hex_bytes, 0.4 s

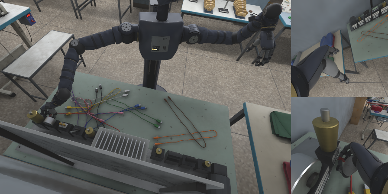R -571 839 388, -12 86 -49, -98 -2 21, 0, tips 15 36 105, 19 56 107, 7 45 63, -11 43 55, -22 42 50. L 641 486 639, 0 100 0, -6 0 100, 96, tips 15 12 123, 21 -106 124, 4 -106 125, -13 -107 122, -28 -104 102. Base. Camera 862, 4 82 57, 100 -5 0

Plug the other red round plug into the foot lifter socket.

81A8028188117F581EFEE800800800800800800800800800800800800800800800800800800800800800000800800800800800800800800800800800800800800800800800800
